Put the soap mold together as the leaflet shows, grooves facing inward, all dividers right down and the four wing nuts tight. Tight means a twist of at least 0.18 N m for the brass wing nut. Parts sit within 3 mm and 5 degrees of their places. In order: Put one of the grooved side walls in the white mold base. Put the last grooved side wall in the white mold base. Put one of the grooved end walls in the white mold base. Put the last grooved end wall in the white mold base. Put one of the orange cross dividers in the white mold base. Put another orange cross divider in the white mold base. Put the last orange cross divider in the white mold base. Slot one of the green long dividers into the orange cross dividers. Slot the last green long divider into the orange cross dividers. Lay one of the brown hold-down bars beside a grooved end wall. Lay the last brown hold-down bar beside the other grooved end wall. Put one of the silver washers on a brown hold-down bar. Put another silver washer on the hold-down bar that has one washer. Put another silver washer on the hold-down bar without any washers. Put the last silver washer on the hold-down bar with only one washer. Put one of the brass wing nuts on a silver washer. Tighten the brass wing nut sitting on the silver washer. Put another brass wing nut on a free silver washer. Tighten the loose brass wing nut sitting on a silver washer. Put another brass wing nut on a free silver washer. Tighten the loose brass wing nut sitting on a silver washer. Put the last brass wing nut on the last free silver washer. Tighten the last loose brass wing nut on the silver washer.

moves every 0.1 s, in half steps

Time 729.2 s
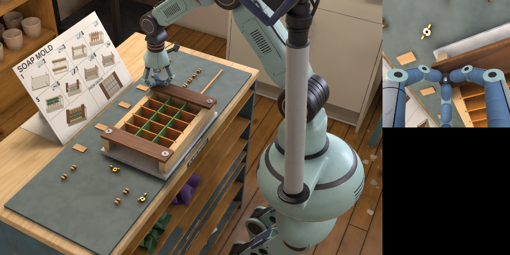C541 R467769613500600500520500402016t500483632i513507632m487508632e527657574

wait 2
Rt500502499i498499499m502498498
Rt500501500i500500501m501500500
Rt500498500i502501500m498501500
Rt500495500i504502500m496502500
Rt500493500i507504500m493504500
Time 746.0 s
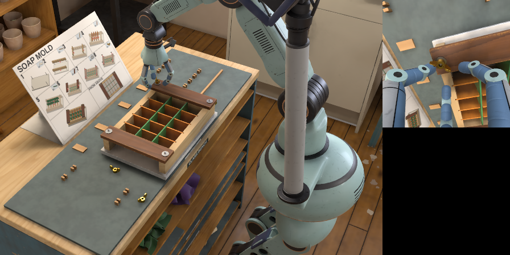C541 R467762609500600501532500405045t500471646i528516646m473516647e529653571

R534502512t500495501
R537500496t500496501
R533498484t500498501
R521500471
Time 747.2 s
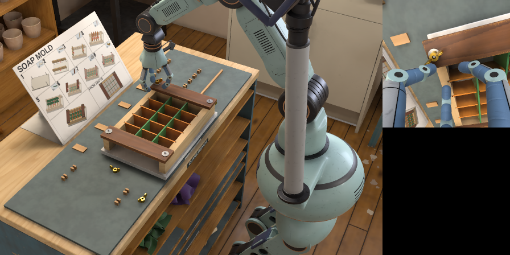C541 R466762604501600501531500405044t500473646i528516646m473516647e529653569

R504502535
R519502530t500494501
R531500519
R535500502t500495501
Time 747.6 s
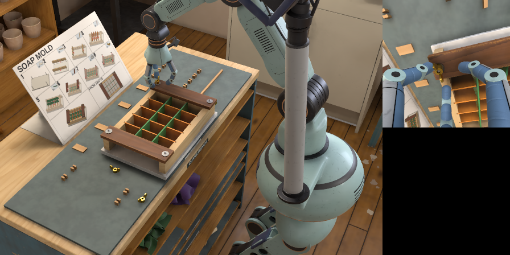C541 R470763610500600501532500405048t500467646i528516646m473516647e530653571

R530500487
R519500488
R506500496t500502500
R491500507
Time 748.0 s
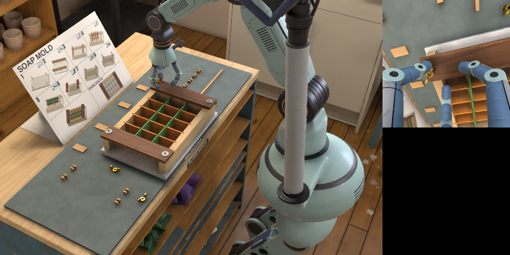C541 R473763608500600501532501405050t500464647i528516646m473516647e532650570

R479500516t500504500
R473500522
R473502522
R483510513
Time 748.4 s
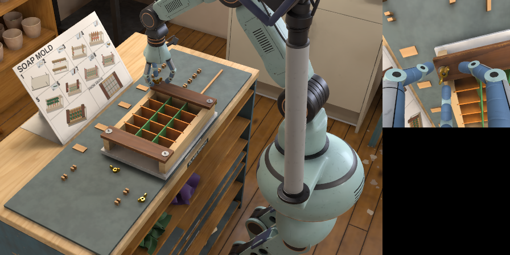C541 R468763613501600500531500405047t500468647i528516646m473516647e529654572

R494516504
R500512500
hold
hold
hold
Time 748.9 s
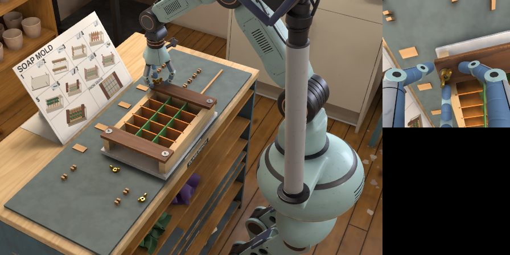C541 R468765613500600501531500405047t500468647i528516646m473516647e528655573

Rt500512500i490494500m511494500
Rt500513500
Rt500513500i490494500m502499500
Rt500512500i489494500m498500499
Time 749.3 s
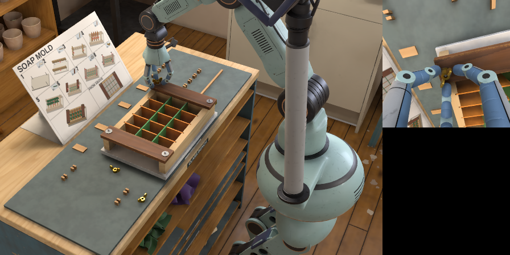C541 R467765613500600501532500405029t500481647i519510647m477514648e528655573

Rt500506500i490495500m498501498
Rt500501500i495497500
Rt500503499i499499499m503498499
Rt500513494i489492492m515491494
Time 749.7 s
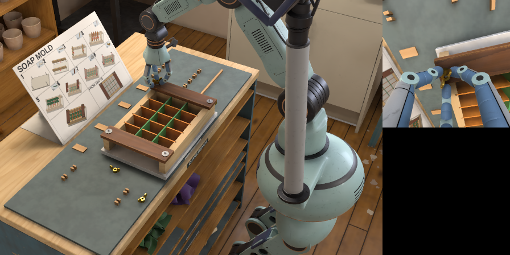C541 R468765613500600501531501405021t500486647i512507647m477514646e528655573

Rt500522488i478486484m526485487
Rt500527483i472482477m529483481
R499498497500522500500t500525484m518487488
R497498497500564500500i475482478m516487489
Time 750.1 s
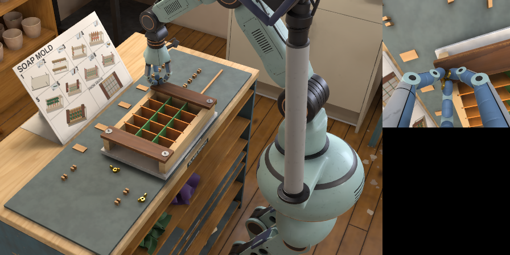C541 R468765613501600501519501402008t500489646i509506645m489510642e528655573

R497498497501594503500
R496498499501602503500m514486489
R496498499499602502500
R496498499499604502500t500523485i474483478m513484490
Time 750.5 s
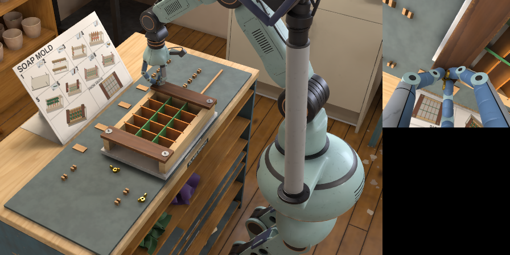C541 R468765613500600501446501416008t500489646i509504645m490510642e528655573

R497498501499604502500t500524484
R497498501499604502500
R497498501499604502500i473486478m510481490
R497498503501606503500
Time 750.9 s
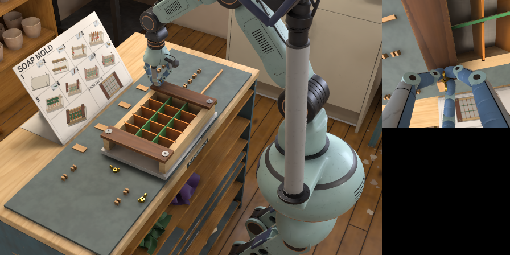C541 R468765612500600500403500477007t500490645i510499644m493513642e528655573

R497498508501604503500t501523484i474491480m508477489
R497498508499606502500t501523485i473494481m506475489
R500496506499606502500t501523485i473496481m503473490
R502496507501606503500t502523485i473495481m502473491
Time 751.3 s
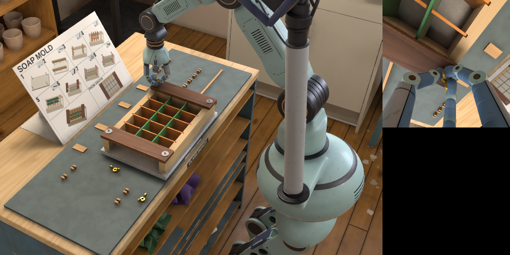C541 R467765612500600500410500544007t500490645i510498644m495513641e528655573

R502498507501604503500t502523485m501472491
R504498506501606503500t502524485i472497482m500471491
R504498506501584503500t502524485i471499482m499470491
R505496504501544503500t503524484
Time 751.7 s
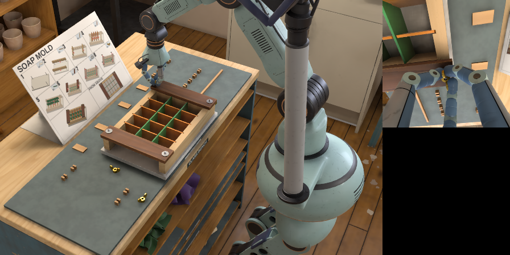C541 R467765613499600500462500592008t500489646i511497644m498514640e528655573

Rt503524484i470500481
Rt503524484
Rt503524484m497470492
Rt502513493i484498491m502488496
Rt500499500i500499500m501500500
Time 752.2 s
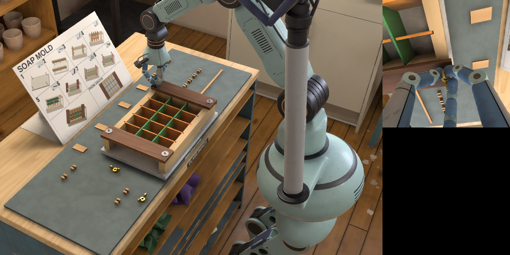C541 R467765613498600499464500593009t500489646i511498644m498514640e528655573

Rt500498500i502501500m498501500
Rt500496500i503502500m495501501
Rt500489499i510509500m486505503
Rt500482500i514515502m475507506
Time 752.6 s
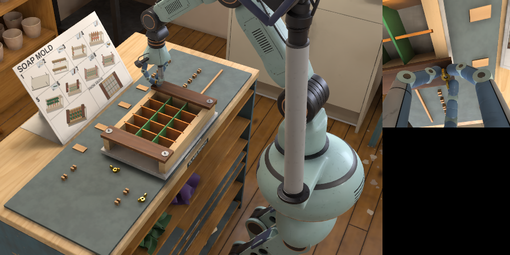C541 R467765613498600500465499594023t500480646i518503644m492519641e528655573

Rt500487500i511513502m472507506
Ri505508501m471501504
Rt500500501m489496502
Rm504493501
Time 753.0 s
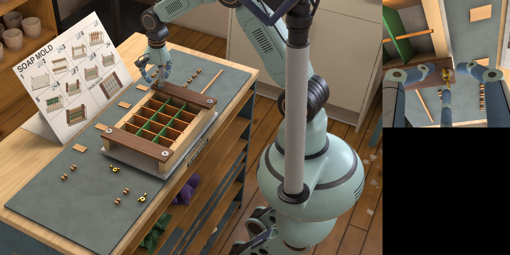C541 R468765613498600500465499594050t500470647i525514646m465520646e529655573

Ri500501500m510494500
hold
R500492500
R500474500
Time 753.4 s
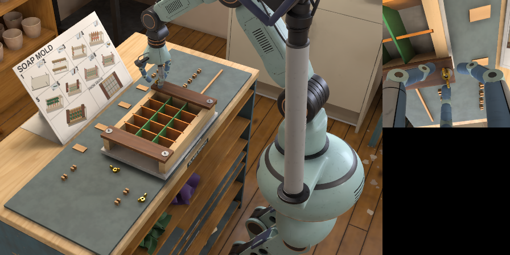C541 R468764613498600500465499594043t500471647i525514646m474515646e529654573

R506454500
R522436497500498500500
R551436495500496500500
R584448491499492497500
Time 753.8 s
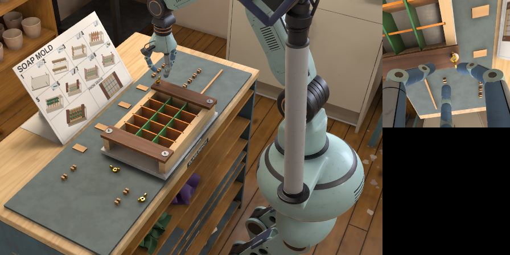C541 R475751612498600501463499593043t500471647i525514646m474515646e536648569

R607472491499490497500
R616496490500490500500
R617520488500492500500
R612542489499492497500
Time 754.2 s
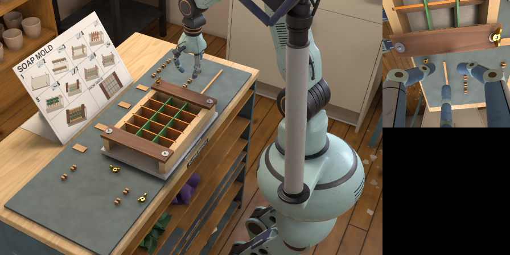C541 R500752610497600500457499590043t500471647i525514646m474515646e551639562

R597566490499492497500
R579586492501494498500
R555590494501496498500
R531582496
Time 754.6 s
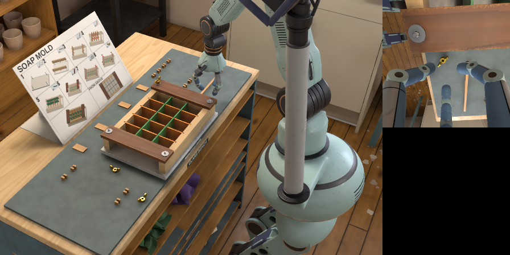C541 R515768608498600500453499588043t500471647i525514646m474515646e552640565

R513562498501498498500
R504536499
R503516499500500500500
hold
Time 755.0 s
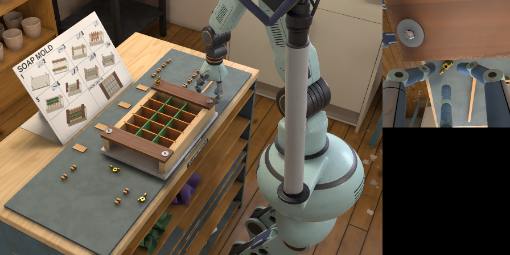C541 R517777608499600500453499588043t500471647i525514646m474515646e548643570

hold
hold
R497512501
R498524499500498500500
R500530500
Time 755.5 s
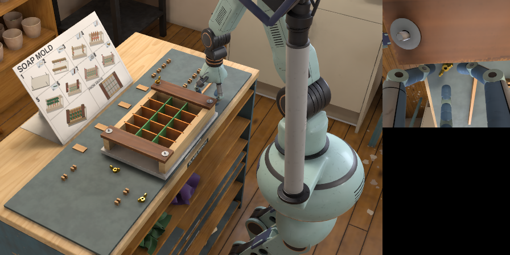C541 R517780608499600500452499588043t500471647i525514646m474515646e546644572

R500530500
R500526500
R500518500
hold
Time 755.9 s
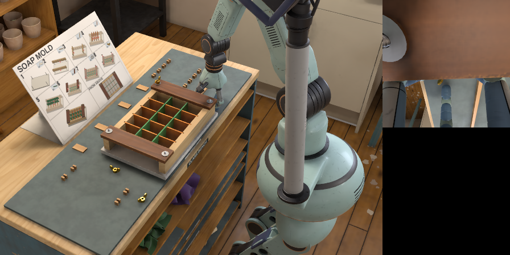C541 R517785608499600500452500588043t500471647i525514646m474515646e543647575

R500502500
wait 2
Rt500506499i497498500m504498500
hold
Rt500506500i497498501
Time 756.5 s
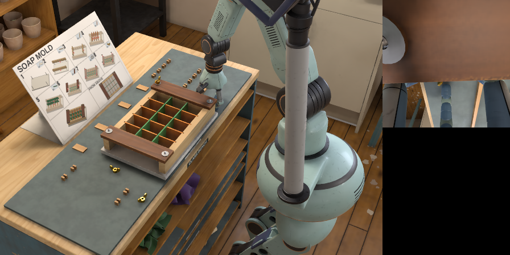C541 R517785608499600500452499588036t500475646i523513646m476514646e543647575

Rt500504500i497498500m504498500
Rt500504500i496498500m504498500
Rt500505500i495498500m504498500
Rt500504500i496498500m504498500
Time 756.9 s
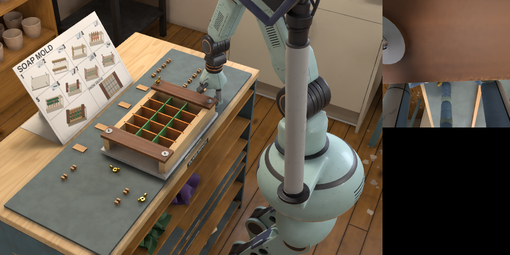C541 R517785608499600500452499588027t500481646i519511646m480512646e543647575

Rt500504500i496498500m504498500
Rt500505500i496497500m504498500
Ri496497500m504498500
Rt500505500i496497500m504498500
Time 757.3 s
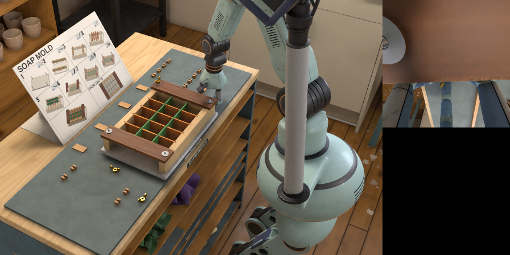C541 R517785608499600500452499588017t500486647i515509647m484510646e543647575

Rt500499500i499500500m504497500
Rt500499500m504497500
Rm505496500
R500498500m505496500
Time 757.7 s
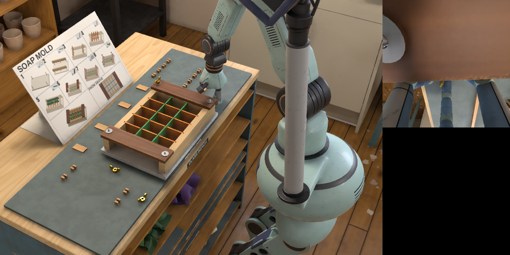C541 R517785608499600500452499588015t500484647i514509647m488508647e543647575

R500494500t500504498i496497498m503498498
R500484500t500507497i493495497m504497496
R500474500t500505498i496497498m501499498
R501468498t500505498m501498499
